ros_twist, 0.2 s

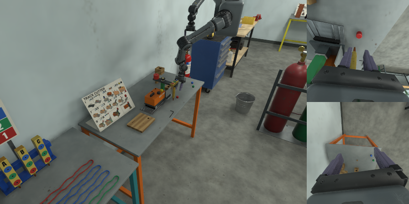R 362 -300 424, 0 0 -100, -100 0 0, 94. L 342 309 104, 9 40 -91, -97 25 1, 36. Base. Camera 48 1927 1079, 26 -78 -57, -95 -31 -1

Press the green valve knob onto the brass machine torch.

right_twist: {linear: {x: 0.000, y: 0.000, z: 0.000}, angular: {x: 0.00, y: 0.00, z: 0.00}}
right_gripper: {position: 0.094}
left_twist: {linear: {x: -0.003, y: 0.004, z: -0.134}, angular: {x: 0.00, y: 0.00, z: 0.00}}
left_gripper: {position: 0.036}
cmd_vel: {linear: {x: 0.000, y: 0.000}, angular: {z: 0.00}}
